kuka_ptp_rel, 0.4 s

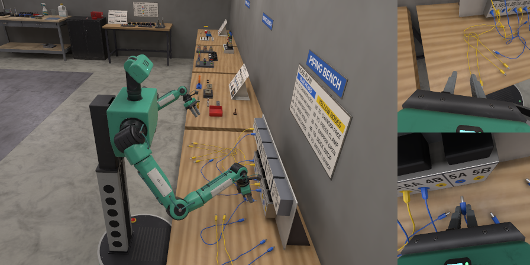R joints 35 20 -34 89 22 -87 32, 697 -192 77, 41 -1 -91, -1 -100 1, 14. L joints -26 41 52 120 78 -89 -32, 383 554 219, 55 -27 -79, -44 -90 0, 33. Torso joints 733. Base. Camera 388 -1402 1184, 1 87 -50, 100 1 3

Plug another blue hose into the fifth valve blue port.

R: PTP_REL {A1 1.68, A2 -1.22, A3 -0.13, A4 -4.56, A5 -0.04, A6 2.22, A7 -1.36}
R: GRIP(0.0)
